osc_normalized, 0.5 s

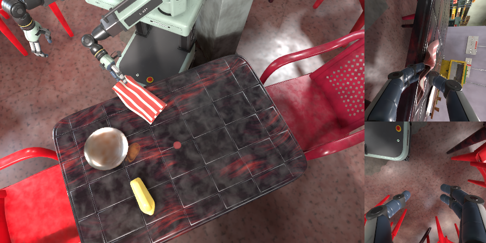R 505 -271 850, 0 1 -100, 98 20 0, 60, tips 0 -39 146, 12 38 147, -12 38 147. L 484 103 751, 36 85 -37, 14 34 93, 1, tips 0 4 146, 12 -9 149, -12 -20 146. Camera 939 591 1860, -31 -13 -94, -38 92 0

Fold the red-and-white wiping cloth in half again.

[0.000, 0.000, 0.000, 0.000, 0.000, 0.000, 0.04, 0.000, 0.000, 0.000, 0.000, 0.000, 0.000, 0.000, 0.000, 0.000, 0.020, 0.062, 0.113, -0.303, 0.077, 0.001, 1.00, 0.000, 0.000, 0.000, 0.000, 0.000, 0.000, 0.000, 0.000, 0.000]
